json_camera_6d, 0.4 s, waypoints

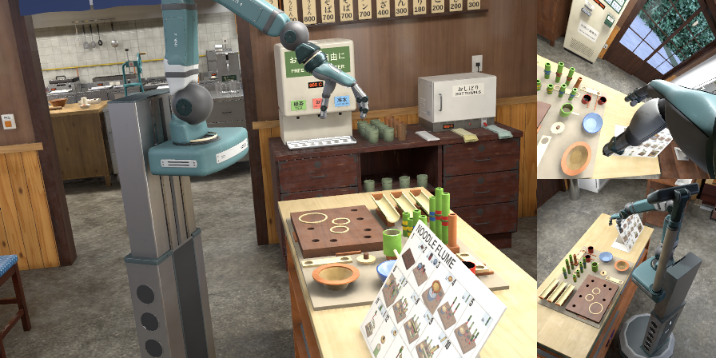R 195 -172 1501, 8 96 28, 94 2 -34, 90, tips 15 -5 125, 23 100 126, 6 100 125. Base. Camera 736, -8 -96 -27
{"arm": {"position": [0.195, -0.172, 1.501], "rotation": [0.326, -0.290, 0.900, 0.942, 0.017, -0.336], "gripper": 0.090, "thumb": [0.015, -0.005, 0.125], "index": [0.023, 0.100, 0.126], "middle": [0.006, 0.100, 0.125]}, "base": [0.000, 0.000, 0.000]}

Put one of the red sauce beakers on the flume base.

{"arm": {"position": [0.266, -0.091, 1.528], "rotation": [0.274, -0.288, 0.918, 0.958, -0.006, -0.288], "gripper": 0.065, "thumb": [0.015, 0.007, 0.124], "index": [0.023, 0.089, 0.126], "middle": [0.006, 0.088, 0.125]}, "base": [0.000, 0.000, 0.000]}
